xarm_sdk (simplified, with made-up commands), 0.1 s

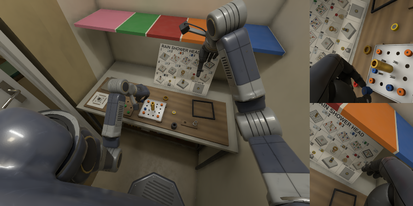R 592 17 372, 0 0 -100, 100 0 0, 96, tips 15 -12 123, 21 106 124, 4 106 125, -13 107 122, -28 104 102. L 487 273 131, 14 21 -97, -82 57 0, 6, tips 15 -31 124, 16 -59 125, 6 -44 68, -10 -41 60, -21 -40 54. Camera 103 30 689, 56 24 -80, 39 -92 0
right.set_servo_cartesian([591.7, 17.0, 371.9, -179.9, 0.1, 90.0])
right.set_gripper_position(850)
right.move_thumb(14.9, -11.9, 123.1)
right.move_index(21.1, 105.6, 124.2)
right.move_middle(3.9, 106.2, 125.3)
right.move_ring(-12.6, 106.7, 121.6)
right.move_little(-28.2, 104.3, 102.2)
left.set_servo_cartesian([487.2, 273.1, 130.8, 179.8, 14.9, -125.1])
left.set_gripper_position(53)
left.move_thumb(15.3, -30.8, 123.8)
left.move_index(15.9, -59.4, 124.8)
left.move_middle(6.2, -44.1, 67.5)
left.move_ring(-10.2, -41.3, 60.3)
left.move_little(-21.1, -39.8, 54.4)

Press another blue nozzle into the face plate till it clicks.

right.set_servo_cartesian([591.6, 16.8, 371.9, -179.9, 0.1, 90.0])
left.set_servo_cartesian([503.6, 239.9, 132.9, 180.0, 14.9, -125.1])
left.set_gripper_position(0)
left.move_thumb(15.9, -34.0, 123.0)
left.move_index(16.1, -56.1, 123.9)
left.move_middle(6.2, -44.1, 67.3)
left.move_ring(-10.3, -41.5, 60.2)
left.move_little(-20.8, -39.8, 54.3)
